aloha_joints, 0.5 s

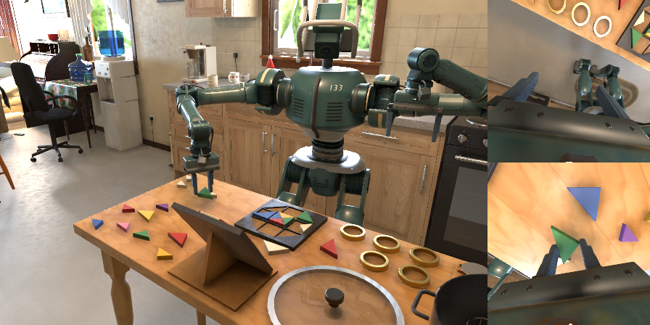R joints 86 59 -96 105 -94 81 -3, 443 -282 59, 0 0 -100, 76 -64 0, 41. L joints 113 84 -74 134 -59 115 -122, 255 318 282, 0 0 -100, 0 -100 0, 110. Torso joints 354. Base. Camera 1368 364 590, -82 -44 -36, -46 89 -1
[1.977, 1.463, -1.297, 2.339, -1.033, 2.004, -2.137, 1.00, 1.502, 1.030, -1.681, 1.840, -1.648, 1.417, -0.053, 0.37, 0.354, 0.000, 0.000, 0.000]

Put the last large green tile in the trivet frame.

[1.977, 1.463, -1.298, 2.339, -1.033, 2.004, -2.137, 1.00, 1.480, 0.876, -1.658, 1.868, -1.671, 1.438, 0.502, 0.35, 0.354, 0.000, 0.000, 0.000]
